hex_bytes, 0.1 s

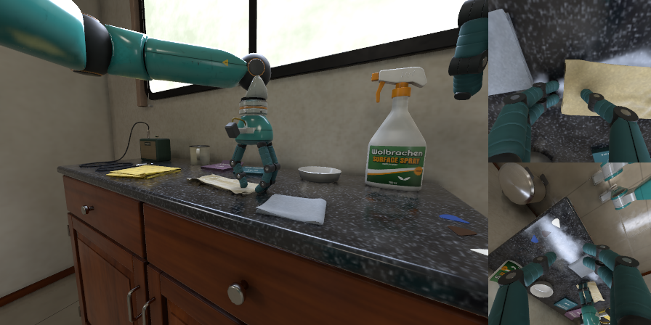R 216 -46 166, -5 99 15, -89 2 -46, 40, tips 0 -29 145, 12 28 147, -12 28 147. L 19 105 414, 0 100 0, -78 0 62, 32, tips 0 25 145, 12 -24 146, -12 -24 147. Head 33 8. Camera 941, 0 14 99, 100 0 0

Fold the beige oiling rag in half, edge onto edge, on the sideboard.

800800800800800800AF5800800800800800800800800800800800800800800800F468007A77D68008487E480084D7E4800800
